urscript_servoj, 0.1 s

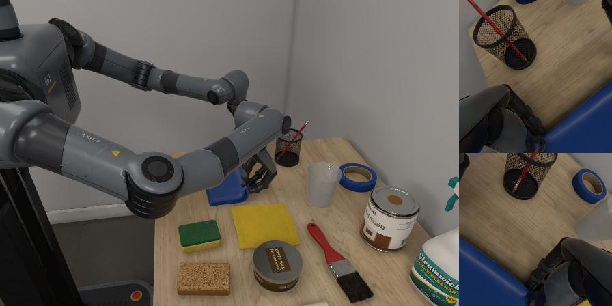R joints 59 35 -55 72 -119 82 -139, 570 -53 35, -46 -2 -89, 89 2 -46, 0, tips 15 36 123, 24 52 125, 6 53 125, -13 48 121. L joints 41 38 -45 96 49 -92 51, 564 137 32, -47 -1 -88, -88 -2 47, 0, tips 16 -36 125, 24 -52 125, 6 -53 125, -13 -48 121. Torso joints 730. Camera 392 -789 642, 14 82 -55, 99 -16 0
servoj([1.0295, 0.6189, -0.9637, 1.2592, -2.0847, 1.4387, -2.4225]) # right
rq_move(255) # right
set_thumb([0.015, 0.036, 0.123]) # right
set_index([0.024, 0.052, 0.125]) # right
set_middle([0.006, 0.053, 0.125]) # right
set_ring([-0.013, 0.048, 0.121]) # right
servoj([0.7190, 0.6715, -0.7823, 1.6830, 0.8604, -1.6105, 0.8983]) # left
rq_move(255) # left
set_thumb([0.016, -0.036, 0.125]) # left
set_index([0.024, -0.052, 0.125]) # left
set_middle([0.006, -0.053, 0.125]) # left
set_ring([-0.013, -0.048, 0.121]) # left
set_torso([0.730])

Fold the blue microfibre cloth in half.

servoj([1.0294, 0.6194, -0.9635, 1.2591, -2.0845, 1.4391, -2.4235]) # right
set_thumb([0.017, 0.038, 0.122]) # right
set_index([0.024, 0.056, 0.125]) # right
set_middle([0.006, 0.059, 0.124]) # right
set_ring([-0.013, 0.059, 0.122]) # right
servoj([0.7189, 0.6719, -0.7821, 1.6829, 0.8605, -1.6110, 0.8974]) # left
set_thumb([0.017, -0.041, 0.121]) # left
set_index([0.024, -0.055, 0.124]) # left
set_middle([0.006, -0.058, 0.124]) # left
set_ring([-0.014, -0.057, 0.122]) # left
